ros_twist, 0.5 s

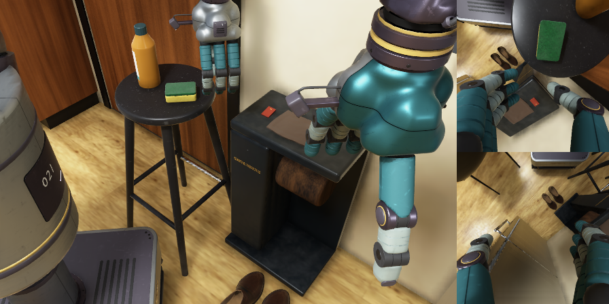R 730 -250 343, 0 0 -100, 0 100 0, 202, tips 0 -119 232, 37 116 235, 0 116 235, -37 116 235. L 558 378 166, -2 0 -100, -8 100 0, 72, tips 0 52 232, 37 -49 235, 0 -49 234, -37 -49 234. Camera 510 -606 781, 6 73 -68, 100 -9 -1

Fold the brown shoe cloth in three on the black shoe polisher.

right_twist: {linear: {x: 0.018, y: -0.034, z: 0.005}, angular: {x: 0.00, y: 0.00, z: 0.00}}
right_gripper: {position: 0.202}
right_thumb: {thumb_x: 0.000, thumb_y: 0.000, thumb_z: 0.000}
right_index: {index_x: 0.000, index_y: 0.000, index_z: 0.000}
right_middle: {middle_x: 0.000, middle_y: 0.000, middle_z: 0.000}
right_ring: {ring_x: 0.000, ring_y: 0.000, ring_z: 0.000}
left_twist: {linear: {x: 0.175, y: -0.049, z: -0.046}, angular: {x: 0.00, y: 0.00, z: 0.47}}
left_gripper: {position: 0.073}
left_thumb: {thumb_x: 0.000, thumb_y: 0.000, thumb_z: 0.000}
left_index: {index_x: 0.000, index_y: 0.000, index_z: 0.000}
left_middle: {middle_x: 0.000, middle_y: 0.000, middle_z: 0.000}
left_ring: {ring_x: 0.000, ring_y: 0.000, ring_z: 0.000}
